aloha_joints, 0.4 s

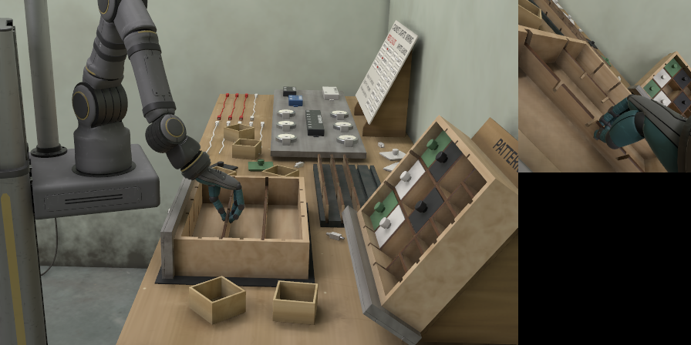R joints 61 19 -12 128 83 36 -125, 274 -325 51, 8 -2 -100, 95 -31 8, 0, tips 12 33 104, 17 45 105, 3 45 105. Torso joints 530. Base. Camera -85 -1601 593, 30 90 -32, 95 -31 1
[1.063, 0.325, -0.210, 2.235, 1.448, 0.635, -2.178, 0.00, 0.012, 0.033, 0.104, 0.017, 0.045, 0.105, 0.003, 0.045, 0.105, 0.530, 0.000, 0.000, 0.000]

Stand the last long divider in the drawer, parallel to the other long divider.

[1.064, 0.330, -0.209, 2.235, 1.456, 0.635, -2.187, 0.00, 0.017, 0.069, 0.080, 0.016, 0.018, 0.088, 0.005, 0.031, 0.096, 0.530, 0.000, 0.000, 0.000]
